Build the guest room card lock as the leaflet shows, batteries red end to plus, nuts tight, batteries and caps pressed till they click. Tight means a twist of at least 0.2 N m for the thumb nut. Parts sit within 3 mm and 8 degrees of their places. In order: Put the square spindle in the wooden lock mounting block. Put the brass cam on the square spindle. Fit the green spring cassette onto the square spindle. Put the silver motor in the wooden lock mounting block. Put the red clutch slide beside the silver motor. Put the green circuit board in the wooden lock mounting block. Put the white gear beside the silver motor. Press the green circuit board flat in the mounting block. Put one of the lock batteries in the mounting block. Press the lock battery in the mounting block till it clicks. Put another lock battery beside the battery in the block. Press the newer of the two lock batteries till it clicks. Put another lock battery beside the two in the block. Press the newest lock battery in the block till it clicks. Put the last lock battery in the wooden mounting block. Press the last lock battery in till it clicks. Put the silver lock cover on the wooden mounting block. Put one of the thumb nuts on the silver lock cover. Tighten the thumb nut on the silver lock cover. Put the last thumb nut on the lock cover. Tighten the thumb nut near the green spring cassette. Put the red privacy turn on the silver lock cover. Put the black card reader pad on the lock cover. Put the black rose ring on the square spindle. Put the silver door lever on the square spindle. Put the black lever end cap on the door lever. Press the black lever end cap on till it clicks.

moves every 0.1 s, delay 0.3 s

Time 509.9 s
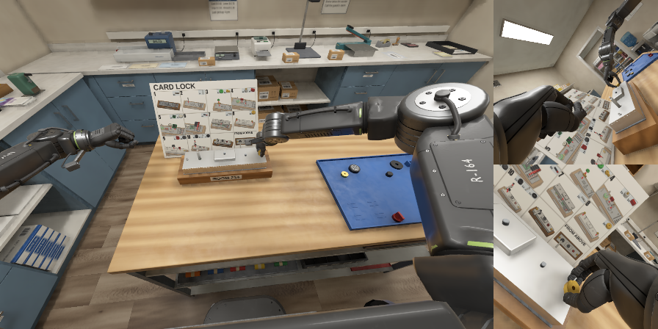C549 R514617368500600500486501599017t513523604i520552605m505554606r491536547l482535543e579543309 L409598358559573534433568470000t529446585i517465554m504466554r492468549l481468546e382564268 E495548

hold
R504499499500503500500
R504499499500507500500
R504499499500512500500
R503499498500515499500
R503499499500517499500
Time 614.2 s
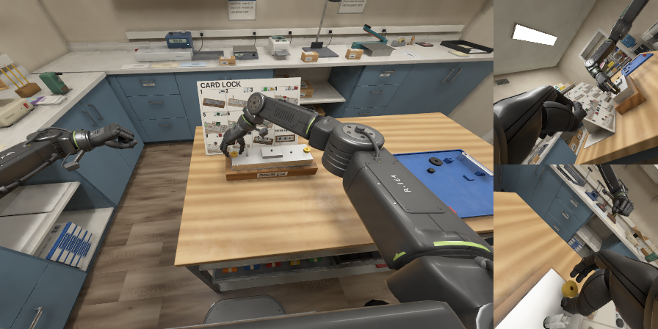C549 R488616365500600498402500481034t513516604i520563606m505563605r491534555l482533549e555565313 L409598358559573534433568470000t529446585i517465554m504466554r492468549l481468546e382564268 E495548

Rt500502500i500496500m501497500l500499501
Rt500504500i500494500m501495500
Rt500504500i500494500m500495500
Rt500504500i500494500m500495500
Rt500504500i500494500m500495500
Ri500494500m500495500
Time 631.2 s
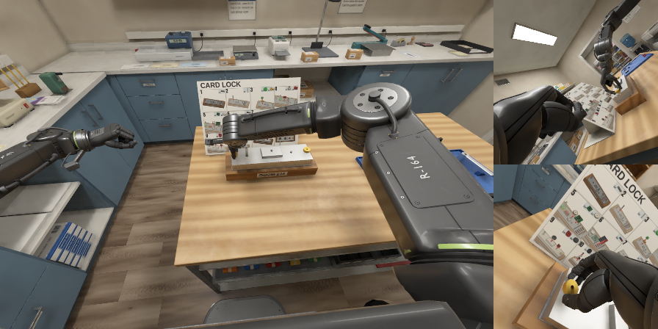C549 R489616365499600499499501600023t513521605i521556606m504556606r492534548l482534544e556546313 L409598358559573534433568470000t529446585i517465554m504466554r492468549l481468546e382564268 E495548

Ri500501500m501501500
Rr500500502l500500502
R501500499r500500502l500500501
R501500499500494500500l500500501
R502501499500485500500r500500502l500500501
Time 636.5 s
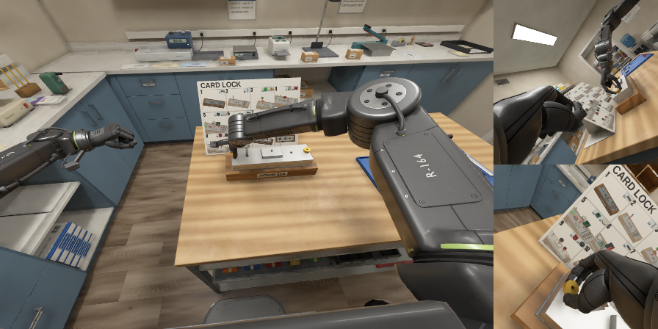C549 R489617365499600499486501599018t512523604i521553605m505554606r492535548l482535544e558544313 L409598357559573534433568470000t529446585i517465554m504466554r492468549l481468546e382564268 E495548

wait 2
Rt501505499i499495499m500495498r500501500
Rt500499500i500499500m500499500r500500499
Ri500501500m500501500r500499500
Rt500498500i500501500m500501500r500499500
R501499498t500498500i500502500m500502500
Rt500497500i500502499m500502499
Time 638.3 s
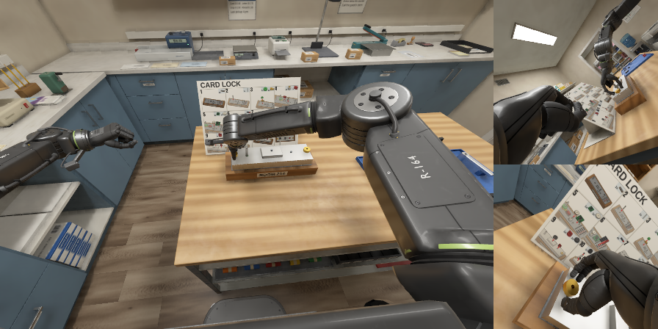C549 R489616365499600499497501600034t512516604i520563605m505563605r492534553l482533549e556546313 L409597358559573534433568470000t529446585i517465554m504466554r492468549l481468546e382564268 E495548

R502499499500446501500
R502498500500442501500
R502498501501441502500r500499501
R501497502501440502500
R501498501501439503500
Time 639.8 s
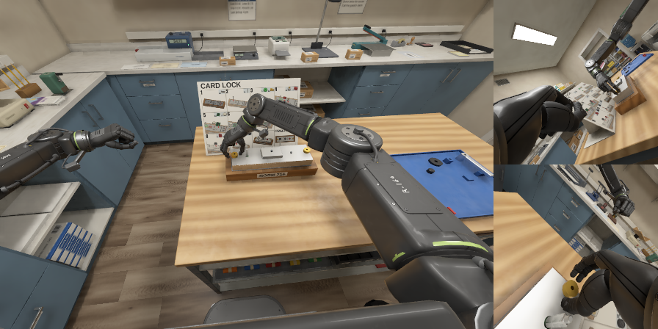C549 R489617365500600498402500481034t512516604i520563605m505563605r492533556l482533550e555565313 L409598358559573534433568470000t529446585i517465554m504466554r492468549l481468546e382564268 E495548

Rt500501500i500499500m500498500
Rt500504500i500496500m500496500
Rm500496500
Rt500504500i500497500m500496500
Rt500503500i500497500m500496500
Rt500503500i500497500m500496500
Rt500498500i500497500m500496500
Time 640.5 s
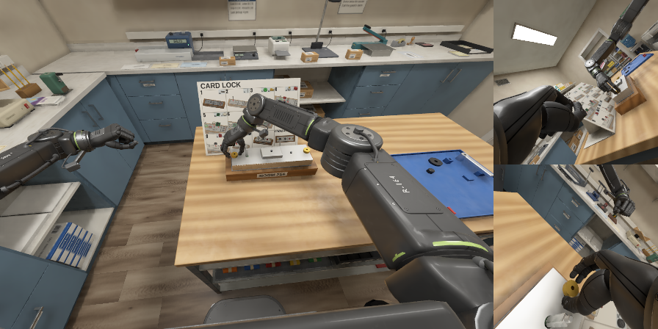C549 R489617365500600498402500481028t513519604i520560605m505560605r492533556l482533550e555565313 L409598358559573534433568470000t529446585i517465554m504466554r492468549l481468546e382564268 E495548

Ri500497500m500496500
Ri500497500m501500500
R501499498500507500500i500497501
R502499498500516500500i500497501m500501500e516495500
R502499499500527500500t500501500i500501500m500499500e526491499
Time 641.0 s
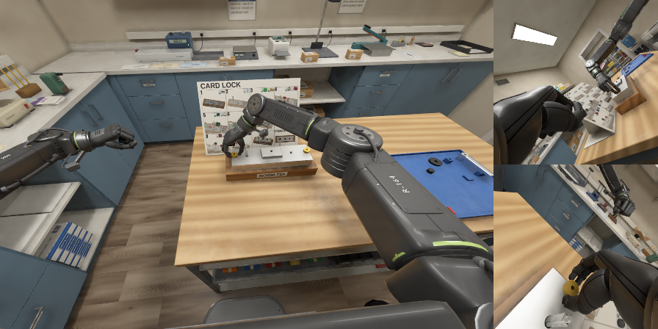C549 R488617365500600498402500481023t513519604i520555605m505555605r492533556l482533550e555565313 L409598358559573534433568470000t529446585i517465554m504466554r492468549l481468546e382564268 E495548

R502499499500536500500t501506500i499498499m500496499r500500499e529486499
R502500499500541501500t501511498i499496498m500494498r500500498l500500498e528480498
R502499499500544501500t501513497i499494498m499493497r500500497e522474498 Le502500502
R502499498500544501500t501511497i499493498l501500498
R502499498500544501500t501512497i499492498m500492497r500500498l501501498
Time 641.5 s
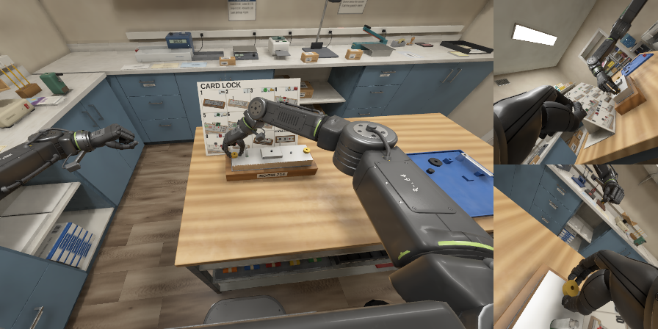C549 R488617365501600498400501506022t513520604i520554606m506555605r492533556l482533550e562563313 L409598358559573534433568470000t529446585i517465554m504466554r492468549l481468546e382565268 E495548

R502499498501544500500r500500498
R501499498500544500500r500500498l500500498
R501499498500544500500r500500498l500500498
R501499498500545500500e479486501
R501499498501545500500r500500498l500500498e475492502
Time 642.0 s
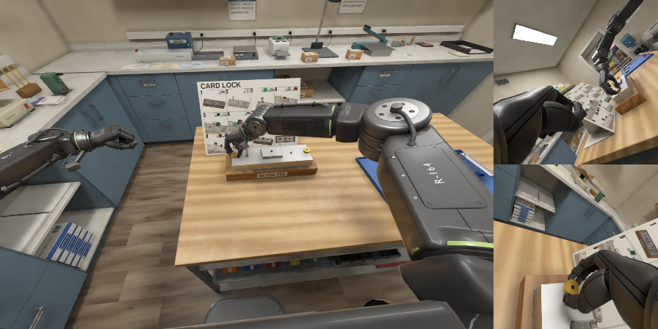C549 R489618365500600498422501562019t513522604i520554605m506554605r492533552l483533547e567550313 L409598358559573534433568470000t529446585i517465554m504466554r492468549l481468546e382564268 E495548

R501499498501544499500e473496502
R501499498501537499500e477504502
R501499498501529499500r500501499l500501499e483511502
R501499497500518500500e490512502
R501499497500509500500
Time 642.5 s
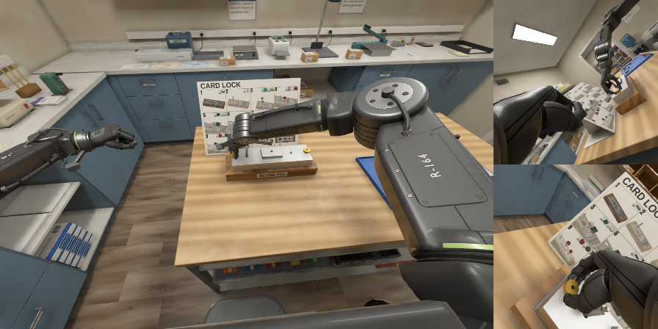C549 R489617365499600499472501596019t512523604i521554605m506554605r492533549l482533544e560543313 L409598357559573534433568470000t529446585i517465554m504466554r492468549l481468546e382564268 E495548

hold
Rt502511497r499501499l500501500
hold
hold
Rt501506499i499496499m499495499
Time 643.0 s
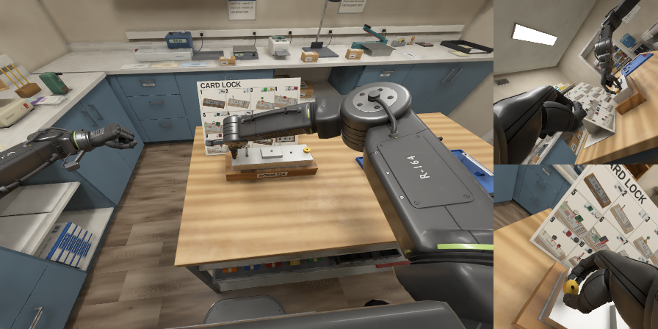C549 R489617365498600500498500600019t512523604i521554605m506554605r492534548l482534543e556546313 L409598357559573534433568470000t529446585i517465554m504466554r492468549l481468546e382564268 E495548

Rt500501500i500499500m500499500
Rt500499500i500501500m500501500r501500500l500499500
Rt500498500i500501500m500501500
Rt500498500i500502500m500502500
Rt500497500i500502500m500502500
Rt500495500i499508499m500506499r500499502l500500501
Rt500496500i499507499m500506499r499499505l501499504
Ri499504499m500504499
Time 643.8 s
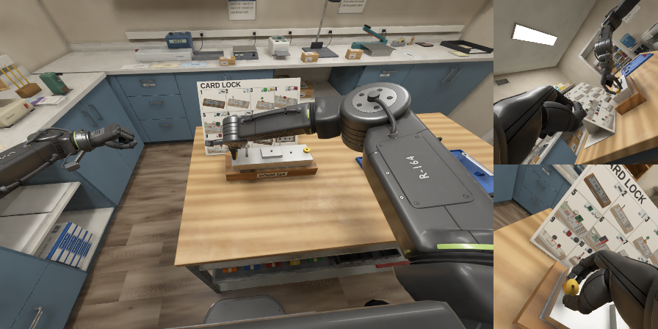C549 R489617365499600499498500600024t512520604i521557606m506558606r492535548l482534543e556546313 L409598358559573534433568470000t529446585i517465554m504466554r492468549l481468546e382564268 E495548

Rm500501500l500499502
R501499499500496500500i500499500r500500502l500500501
R501499499500487500500l500500501
R501499499500475500500r500500502
R501499499500462500500r500500502l500500501
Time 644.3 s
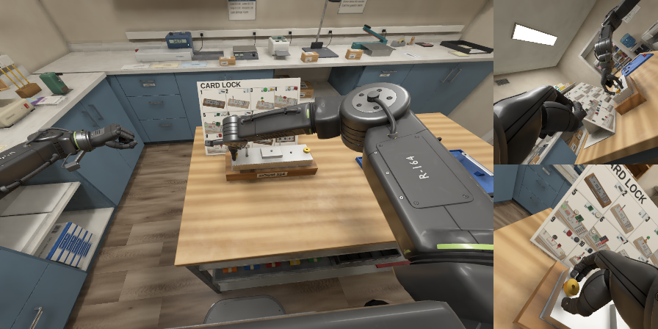C549 R488617365499600499498501600034t512516604i520563605m506563605r491534552l482533547e556546314 L409598358559573534433568470000t529446585i517465554m504466554r492468549l481468546e382564268 E495548

R502499499500454501500l500500501e524503498
R502499499500450501500l500500501e521505498
R502499500501449502500l500500501
R501498500501448502500l500500501
R501498501501448502500l500500501
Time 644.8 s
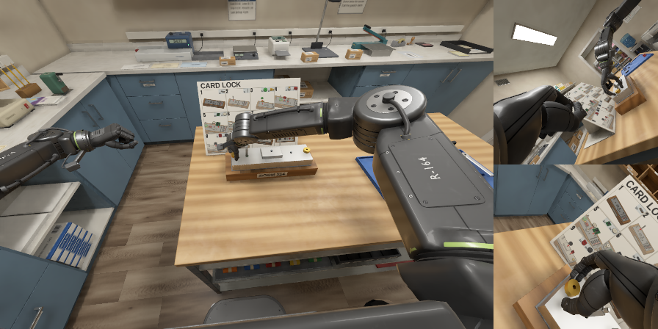C549 R488617365500600498463502593034t512516604i520562605m506563605r492534555l482533548e562547313 L409598358559573534433568470000t529446585i517465554m504466554r492468549l481468546e382564268 E495548

R501498501501448502500
R502499500500448502500
R502499499500448502500
R501499498500452502500
R500499498500461502500
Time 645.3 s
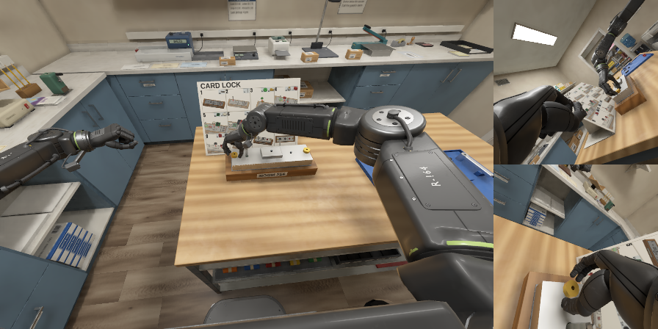C549 R488617365501600498411501546034t512516604i520562605m506563605r492534555l482533550e567555313 L409598358559573534433568470000t529446585i517465554m504466554r492468549l481468546e382564268 E495548

R500499497500473501500
R501499498500485501500
R502499498
hold
hold
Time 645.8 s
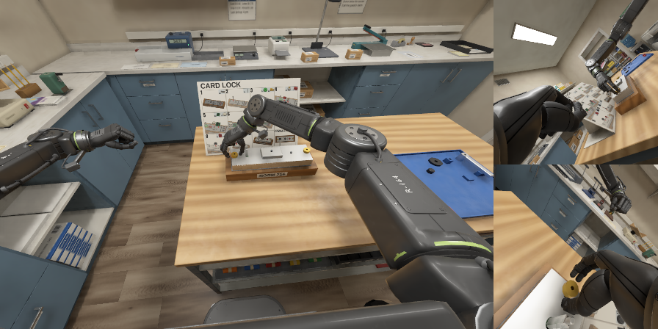C549 R489617365500600498401499484034t512516604i520562605m506563605r492534555l482533550e557565313 L409598358559573534433568470000t529446585i517465554m504466554r492468549l481468546e382564268 E495548

hold
Rt501501500i500499500m500498500
Rt501504500i500496500m500495500
hold
Rt500504500i500496500m500495500
Rt500503500i500496500m500495500
Rt500503500m500495500
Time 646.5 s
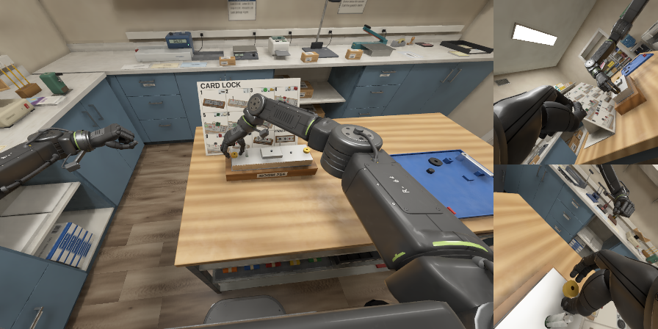C549 R489617365499600498402499481033t512516604i520562605m506562605r492534555l482533550e555566313 L409598358559573534433568470000t529446585i517465554m504466554r492468549l481468546e382564268 E495548

Rt500503500i500496500m500495500
Rt500499500i500496500m500500499
Rm500501499
R502499499500507500500t500502500i500501500m500498499
R502499499500516499500t500507499i499499499m499495499r500500499e515494500
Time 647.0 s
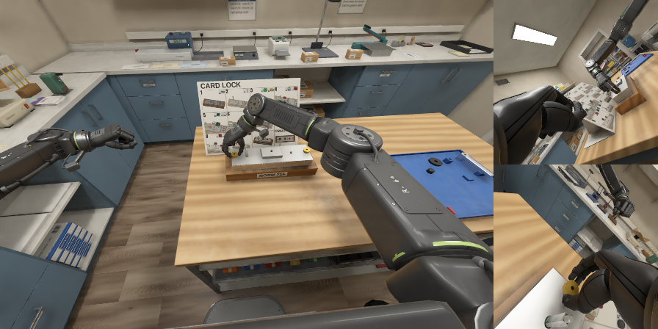C549 R489617365499600498402499481022t513521604i520555605m506555606r492534555l482533550e555566313 L409598358559573534433568470000t529446585i517465554m504466554r492468549l481468546e382564268 E495548

R502499499500528499500t500509498i499498499m499494499r500500497l501500498e527490499
R502499498500536500500t501509498i499496499e531485499
R501499498500541500500t501509498i499495499m500494498
R501499498500543501500t501510498i499494499m500493498r500500498l500500498
R501499498500544501500t501511497i499493498r500500498
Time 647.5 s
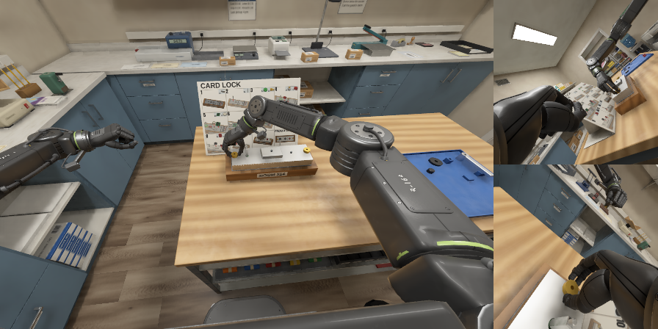C549 R489617365501600498400501500020t512522604i520555605m505554605r492534553l482533549e559564313 L409598358559573534433568470000t529446585i517465554m504466554r492468549l481468546e382564268 E495548

R501499498501544501500t501512497m500492497r500500498l500500498
R501499498501544500500r500500498l501501498
R501499498500544500500r500500498e484466500
R501499498500544500500t502512497r500501498l500501498
R501499498500544500500
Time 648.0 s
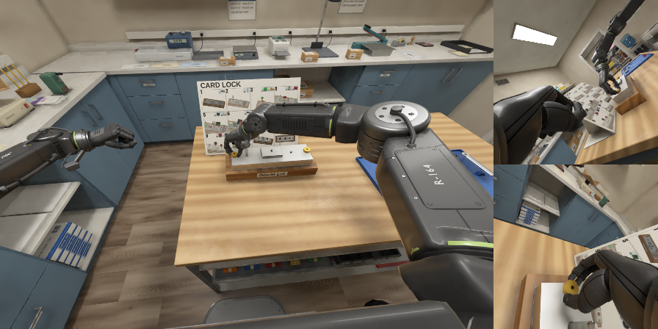C549 R489617365500600498415501552019t512522604i520554605m505554605r492534551l482533546e568553313 L409598358559573534433568470000t529446585i517465554m504466554r492468549l481468546e382564268 E495548

R501499498501545500500
R501499498501544499500
R501499498501537499500r500501499l500501499e478508503
R501499498501528499500e482510503
R501499498500517499500
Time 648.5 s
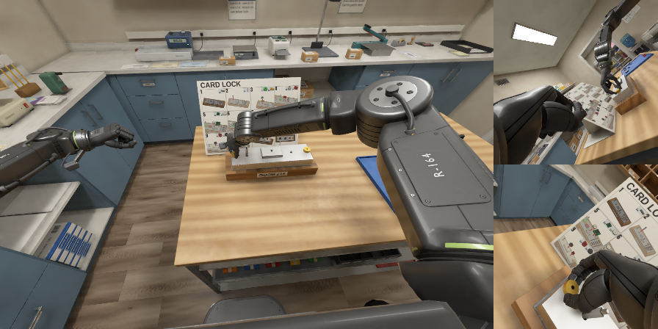C549 R489617365498600498466501594019t512523604i520554605m505554605r492535548l482534544e562543312 L409597357559573534433568470000t529446585i517465554m504466554r492468549l481468546e382564268 E495548

R501499498500509500500
hold
hold
hold
Rt502509498i499495499m500493497
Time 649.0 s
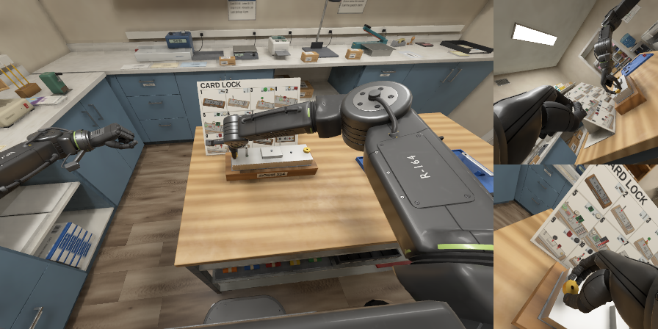C549 R489617365499600499497501600019t512523604i520554605m505554605r492535547l482535543e556545313 L409598357559573534433568470000t529446585i517465554m504466554r492468549l481468546e382564268 E495548

Rt501503499i500498499m500497499
Rt500499500i500501500m500501500
Rt500499500i500501500m500501500
Rt500498500i500502500m500502500
Rt500498500i500502500m500502500
Rt500495500i500505500m500506500r500500501l500500501
Ri500505500m500507499l500498502
Rm500504499r500499505l501497503
Rm500501500r500500504l500499503
Rt501499500r500499503l500500503
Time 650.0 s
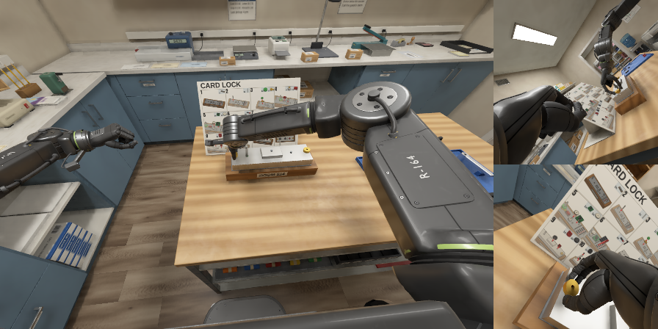C549 R488617365499600499498501600027t512519604i520558605m505559606r492535548l482535543e556545313 L409598358559573534433568470000t529446585i517465554m504466554r492468549l481468546e382564268 E495548

R501500499i500501500r500500502l500500502
R501500499500499500500
R501500499500490500500r500500502l500500501
R501500499500477500500l500500501
R502499499500462500500r500500502l500500501
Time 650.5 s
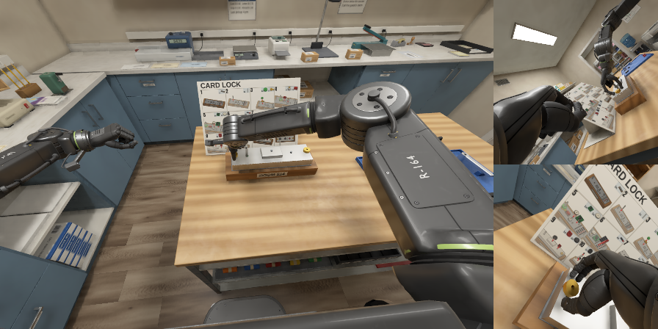C549 R488617365499600499498501600034t512516604i520562605m505563605r492534552l482533547e556545313 L409598358559573534433568470000t529446585i517465554m504466554r492468549l481468546e382564268 E495548

R502500498500450500500r500499502l501500502e525503498
R503499499500443501500
R502499500500441501500l500500501
R501498501501441502500
R501498501501441502500
